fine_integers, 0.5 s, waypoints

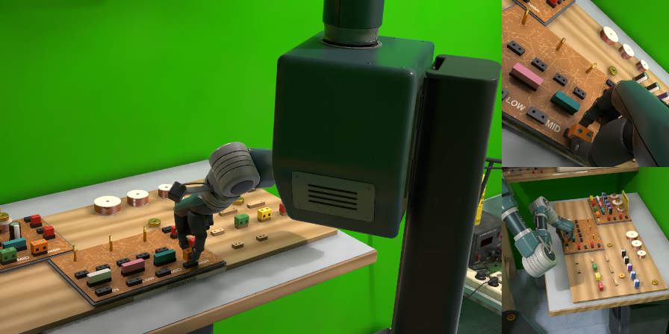R 358 -208 53, 0 0 -100, 84 -54 0, 4, tips 15 32 124, 17 58 125, 7 45 63, -10 42 56, -22 41 51. Base. Camera -150 931 705, 31 -88 -36, -94 -35 4
35841,-20818,5348,27543,15110,6,417,1523,3234,12364,1689,5779,12484,679,4525,6266,-1034,4236,5594,-2173,4145,5094,0,0,0

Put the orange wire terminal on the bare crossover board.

35988,-20903,4673,27988,14434,-137,0,1766,4726,11869,1805,4346,11911,679,4530,6263,-1058,4269,5576,-2131,4141,5087,-1,1,3
